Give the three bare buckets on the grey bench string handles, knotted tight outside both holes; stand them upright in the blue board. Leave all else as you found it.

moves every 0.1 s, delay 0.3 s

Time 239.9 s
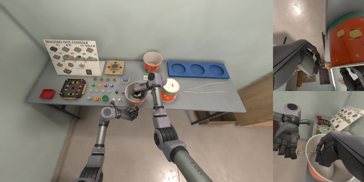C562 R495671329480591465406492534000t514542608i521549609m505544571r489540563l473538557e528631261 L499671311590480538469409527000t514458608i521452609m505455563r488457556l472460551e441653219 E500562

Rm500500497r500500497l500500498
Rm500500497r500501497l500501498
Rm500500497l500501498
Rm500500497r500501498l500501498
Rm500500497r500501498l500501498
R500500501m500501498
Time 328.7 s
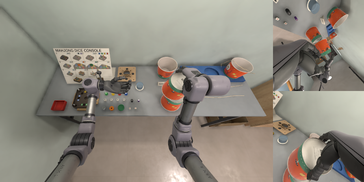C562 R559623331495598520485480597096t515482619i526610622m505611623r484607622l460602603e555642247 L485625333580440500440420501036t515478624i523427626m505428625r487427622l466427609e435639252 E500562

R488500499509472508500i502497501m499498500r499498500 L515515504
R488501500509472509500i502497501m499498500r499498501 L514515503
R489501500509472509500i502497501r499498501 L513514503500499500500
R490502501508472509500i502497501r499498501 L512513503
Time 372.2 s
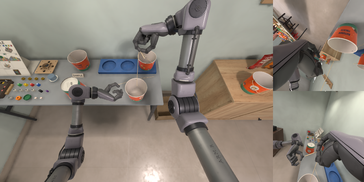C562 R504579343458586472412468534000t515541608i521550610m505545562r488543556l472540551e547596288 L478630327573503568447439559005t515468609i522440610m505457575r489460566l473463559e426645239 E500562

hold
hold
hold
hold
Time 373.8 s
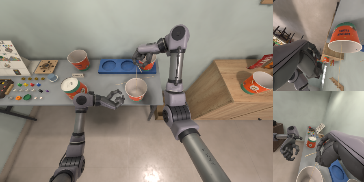C562 R501607344463588472410473534000t515541608i521550610m505545562r488543556l472540551e542611281 L482639319581491558458422546005t515468609i522440610m505457575r489460566l473463559e428649227 E500562

R498549503499501497500 L507520502510504502500
R498548502499501497500 L507519502510504502500
R498548502500501497500 L507519503510504502500
R498548503500501497500 L507518503510504502500
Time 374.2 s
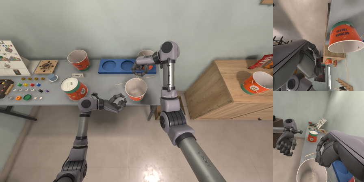C562 R501625345466590471409477536000t515541608i521550610m505545562r488543556l472540551e541616277 L485646318585485551463415536005t515468609i522440610m505457575r489460566l473463559e431650225 E500562

R498548503500500497500 L508518503511505503500
R498545503500500497500 L508517502511505503500
R499541504 L507515503510504502500
R499531503501501498500 L505512502507503501500
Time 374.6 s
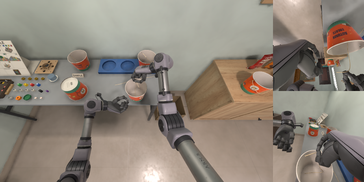C562 R500646346470590470409482537000t515541608i521550610m505545562r488543556l472540551e540619275 L488654319588480543467409525005t515468609i522440610m505457575r489460566l473463559e434651224 E500562

R500518502 L503507501504502501500
R499509501
L501501500
R500500500
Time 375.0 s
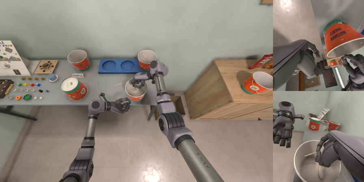C562 R499663347472591470408485537000t515541608i521550610m505545562r488543556l472540551e540618275 L491660319591477534471405514005t515468609i522440610m505457575r489460566l473463559e437651225 E500562

L500500500
hold
hold
hold
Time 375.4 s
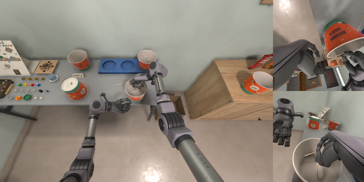C562 R499665347473592471408485537000t515541608i521550610m505545562r488543556l472540551e540618275 L491661319591477533472405513005t515468609i522440610m505457575r489460566l473463559e438651225 E500562

L499500501
hold
R500500500
hold
hold
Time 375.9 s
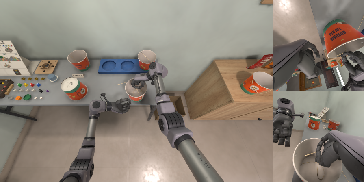C562 R499665347473592471408485537000t515541608i521550610m505545562r488543556l472540551e540618275 L491661319591477533472405513005t515468609i522440610m505457575r489460566l473463559e438651225 E500562

R500503499498504499500
R500507497497509499500
R499511494495514498500
R498514493494518498500
R498512495495516498500
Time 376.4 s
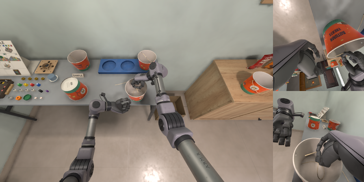C562 R499666347473592470409486539000t515541608i521550610m505545562r488543556l472540551e540619275 L491661320591477533472405513005t515468609i522440610m505457575r489460566l473463559e438651225 E500562

R499509496496513498500
R500504498
hold
R500500501500500500500
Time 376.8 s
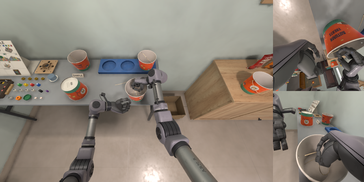C562 R498671345469590470420492560000t515541608i521550610m505545562r488543556l472540551e538627267 L491661319591477533472405513005t515468609i522440610m505457575r489460566l473463559e438651226 E500562

hold
R500500500
R500500499
R501500497501500500500
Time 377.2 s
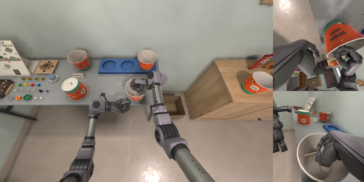C562 R498672344468590470424494564000t515541608i521550610m505545562r488543556l472540551e537629265 L491661319591477533472405513005t515468609i522440610m505457575r489460566l473463559e438651225 E500562

R501500495
R501500494
R501499494
R500500493
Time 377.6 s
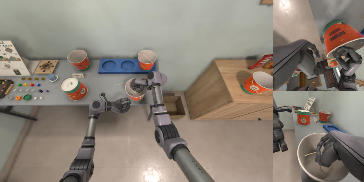C562 R499672344468590471424494564000t515541608i521550610m505545562r488543556l472540551e537629264 L491661319591477533472405513005t515468609i522440610m505457575r489460566l473463559e438651225 E500562

R500500493
R500500493500499501500
R499499493501494502500
R498499493502489502500
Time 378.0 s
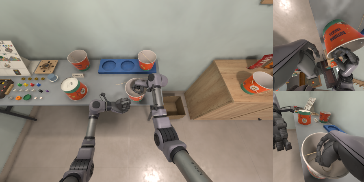C562 R499672340468590471424493564000t515541608i521550610m505545562r488543556l472540551e536632260 L491661319591477533472405513005t515468609i522440610m505457575r489460566l473463559e438651225 E500562

R497498492503482503500
R496498491504477504500
R497498491504475505500
R498498491504477505500
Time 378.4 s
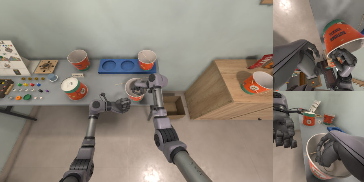C562 R498671337469590469415489552000t515541608i521550610m505545562r488543556l472540551e537632262 L491661319591477534472405513005t515468609i522440610m505457575r489460566l473463559e438651226 E500562

R499498493503483504500
R499499495502489502500
R500499498500494501500
R500500499500498500500
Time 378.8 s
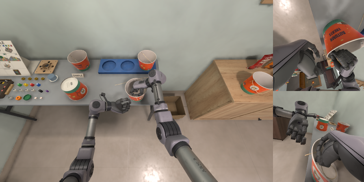C562 R497671333474590465405481523000t515541608i521550610m505545562r488543556l472540551e538627267 L491661319591477534472405513005t515468609i522440610m505457575r489460566l473463559e438651225 E500562

hold
hold
hold
hold
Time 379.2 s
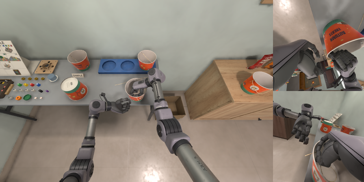C562 R498670333476590464403480516000t515541608i521550610m505545562r488543556l472540551e539624270 L491661320591477533472405513005t515468609i522440610m505457575r489460566l473463559e438651225 E500562

L503503501498498500500
L508507501496495500500
L517512503491491499500
L523516504488488498500
L524516506488489499500
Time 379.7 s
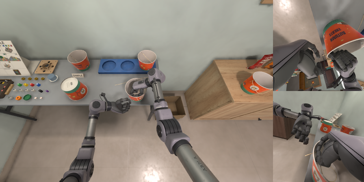C562 R497670333475590464403480516000t515541608i521550610m505545562r488543556l472540551e538625269 L492662320591478536472405514005t515468609i522440610m505457575r489460566l473463559e439652225 E500562

L522512507490491499500
L517505508494494500500
L513501507
L508499505
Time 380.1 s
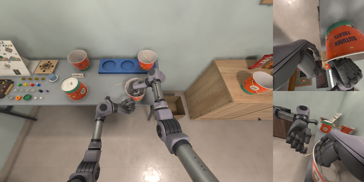C562 R498670332476590464403480516000t515541608i521550610m505545562r488543556l472540551e538625270 L501668323584483552467409524005t515468609i522440610m505457575r489460566l473463559e448652223 E500562

L504499503
L502500501
L501500500
hold
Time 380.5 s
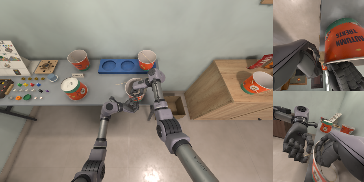C562 R497670333476590464403480516000t515541608i521550610m505545562r488543556l472540551e538625270 L505669325582485556466410526005t515468609i522440610m505457575r489460566l473463559e452652224 E500562

hold
Lt500497500i500504500
Lt500495500i499505500
Li499505500
Lt500496500i499506500
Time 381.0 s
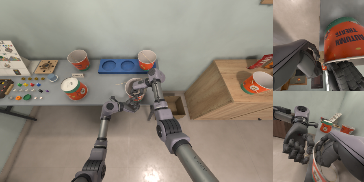C562 R497670333475590464403480516000t515541608i521550610m505545562r488543556l472540551e538625269 L506669326582485556466410526005t515468609i522440610m505457575r489460566l473463559e452652225 E500562

Lt500497500i499505500
Lt500497500i499505500
Lt500496500i500504499
Lt500495499i499505498
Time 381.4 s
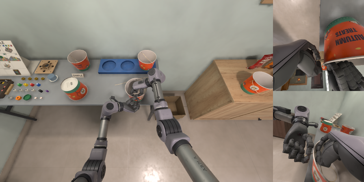C562 R497670333475590464403480516000t515541608i521550610m505545562r488543556l472540551e538625269 L506669326582485556466410526000t515463609i522446610m505457575r489460566l473463559e452652225 E500562

Lt500495499
Lt500495499
Lt500497499i500501499
Lt501497498i500504498m500500499
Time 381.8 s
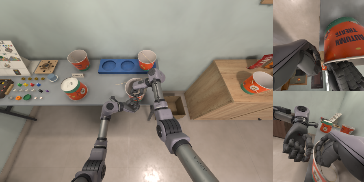C562 R497670333475590464403480516000t515541608i521550610m505545562r488543556l472540551e538625270 L506669326582485556466410526000t515459609i521451610m505457575r489460566l473463559e452652225 E500562

Lt501495497i500506496m500500497r500500497l500500498
Lt501493496i499508495
Lm500500497r500500497l500500497
Lm500500497r500500497
Lm500500497r500500497l500500498
Lm500500497r500500497l500500498
Lm500500497r500500497l500500498
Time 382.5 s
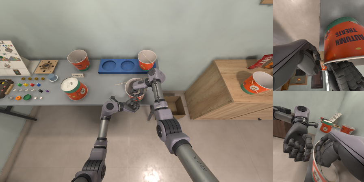C562 R497670333475590464403480516000t515541608i521550610m505545562r488543556l472540551e538625269 L506669326582485556466410526000t514459609i521452609m505456572r489460563l473463557e452652225 E500562

Lm500500497l500500498
Lm500500497r500499497l500499498
Rt501505497i500495496m500500501r500500501l500500501 Lm500500497l500499498
Rt500500498i500501498m500499505r500498504l500499504
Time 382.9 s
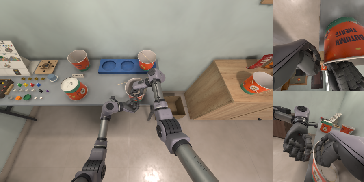C562 R497670333475590464403480516000t515541608i521550610m505545562r488543556l472540551e538625270 L506669326582485556466410526000t514459608i521452609m505456567r489460559l473463554e452652225 E500562

Rt500494500i501508500m500501507r500500507l501497506 Lm500499498r500499499l500499499
Rt500492500i501510500m500499509r500498508l500499505 Ll500499499
Rt501492501i501509501m500499508r500498507l500499505 Lr500498499
Rt500496501i500504501m500499504r500498504 Ll500499499
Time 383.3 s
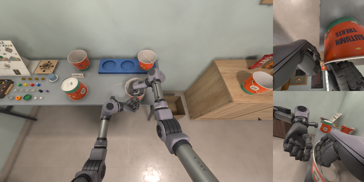C562 R497670333475590464403480516000t515541607i521551609m505544565r488542558l472539553e538625270 L506669326582485556466410526000t514459608i521452609m505456564r488459557l473462552e452652225 E500562

Rm500500502 Ll500499499
Rl500500501
hold
R499500501
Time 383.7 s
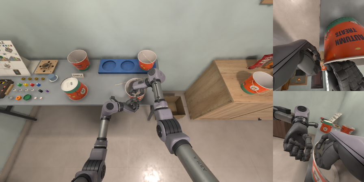C562 R497670333475590464403480516004t516533608i522560610m505543574r489540566l473538559e538625270 L506669326582485556466410526000t514459608i521452609m505455563r488457556l472461551e452652225 E500562

hold
R499500502
hold
hold
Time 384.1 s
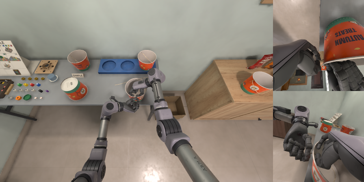C562 R497670333475590464403480516004t515533609i522560610m505544574r489540566l473538559e538624270 L506669326582485556466410526000t514459608i521452609m505455563r488457556l472460551e452652225 E500562

R501498501
R501496502
R504490504499500500500 L500499499499501499500
R508484506498501500500 L498497496497501497500
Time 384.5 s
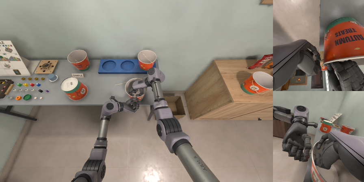C562 R497670333475590464403480516004t515533609i522560610m505544574r489540566l473538559e538624270 L506669326582485556466410526000t514459608i521452609m505455563r488457556l472460551e452652225 E500562

R513478506497504501500 L497494491493502495500
R517476504495506502500 L495490485489504493500
R521478498492509503500 L496486481485502491500
R523481493489513504500 L497482480483498492500
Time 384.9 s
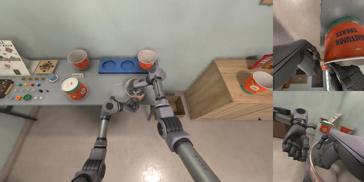C562 R499666335475590463403481517004t515533609i522560610m505544574r489540566l473538559e540622272 L505668325582484555464411528000t514459608i521452609m505455563r488457556l472460551e452652225 E500562

R524485485485517505500 L500479478481494493500
R524488480483520506500 L502476478480490494500
R519491476482521507500 L503475481480489495500
R512492473481521507500 L502475484482490496500
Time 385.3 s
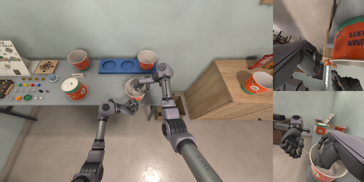C562 R507657335467585458407480532004t515533609i522560610m505544574r489540566l473538559e546627270 L504662318581486557455423545000t514459608i521452609m505455563r488457556l472460551e450653222 E500562

R505492471481521508500 L501476487484491496500
R499492470482520509500 L501478490486492496500
R496493472483518508500 L502480492487494497500
R495494476484516508500 L501482493489495497500
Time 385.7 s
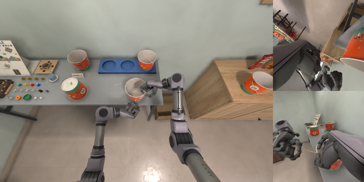C562 R514651325447569451423485562004t515533609i522560610m505544574r489540566l473538559e556639256 L504652310570499571442442557000t514459608i521452609m505455563r488457556l472460551e452654214 E500562

R495495483487513507500 L501485495492495497500
R496496487490510505500 L501488496493496498500
R497497492492507504500 L501491497495497499500
R498498495495505503500 L500494498497498499500
